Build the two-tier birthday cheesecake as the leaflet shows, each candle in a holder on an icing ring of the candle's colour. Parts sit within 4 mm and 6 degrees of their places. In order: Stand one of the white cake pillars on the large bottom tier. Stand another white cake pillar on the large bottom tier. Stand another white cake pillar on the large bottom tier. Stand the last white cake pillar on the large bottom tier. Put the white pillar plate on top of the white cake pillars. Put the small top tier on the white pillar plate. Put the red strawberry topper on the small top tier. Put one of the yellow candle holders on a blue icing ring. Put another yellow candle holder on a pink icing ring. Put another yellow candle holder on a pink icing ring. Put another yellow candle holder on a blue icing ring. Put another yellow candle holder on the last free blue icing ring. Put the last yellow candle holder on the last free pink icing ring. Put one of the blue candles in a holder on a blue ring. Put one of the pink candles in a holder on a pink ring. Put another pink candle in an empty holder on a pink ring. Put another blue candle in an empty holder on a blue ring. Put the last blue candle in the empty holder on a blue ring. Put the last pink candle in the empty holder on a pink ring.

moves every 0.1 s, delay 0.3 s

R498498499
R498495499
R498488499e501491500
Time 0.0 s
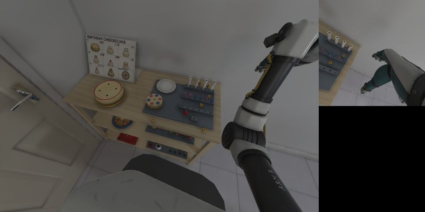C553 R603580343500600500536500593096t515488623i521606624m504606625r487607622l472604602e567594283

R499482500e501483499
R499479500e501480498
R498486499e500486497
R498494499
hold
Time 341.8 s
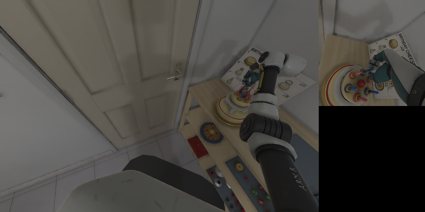C553 R624617373500600500514500599007t515535624i524557625m506557625r491540566l478540559e577583285

Ri500501500m500500499
Rr500500499l501500499
hold
Rt500502500i500499500m500498500
hold
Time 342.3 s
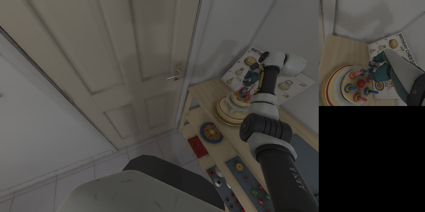C553 R624617373500600500514500599002t515537624i524553625m506554626r491540566l478540559e577583285

hold
R495498499500500493500
R492499499501500488500
R492500499501500490500t500501500m500499500
R496500499t500499500i500502500m500501500
R499501499t500498500m500502500
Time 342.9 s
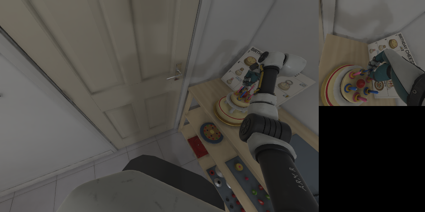C553 R624617373503600500514500599001t515537625i524553625m507553626r491540565l479540558e576585285

R500502499t500499500i500501500m500501500
R499501499t500496500i500505500m500506500
Rt500495500i500508500m500508500r500500501l500500501
Rm500507499
R498495500
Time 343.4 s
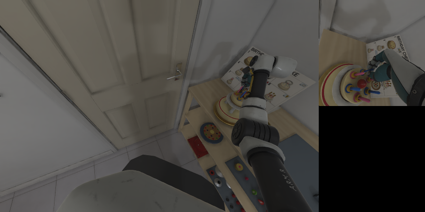C553 R623618373512599501514498599004t515536625i524554625m507555626r491540565l479540558e573589284

R498490500
R499482500
R499469499
R499459498
R499460498
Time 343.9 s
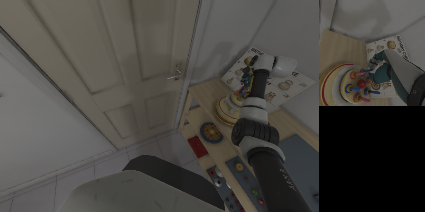C553 R622617373512599501514498599016t515531625i524562625m507562625r491540566l479540559e573589284

R499469499
R499483499
R499492499
hold
hold
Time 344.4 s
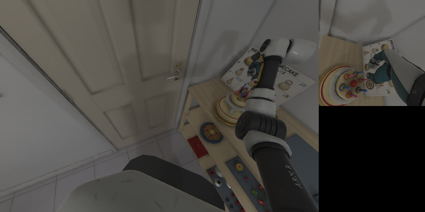C553 R623601373512599501514497599016t515531625i524562625m507562625r491540566l479540559e574582287

R498499499
hold
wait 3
R495497493t500489500i500511500m500511500
R493495484t500477500i500523500m500523500
R491493473t500467500i500533500m500528501
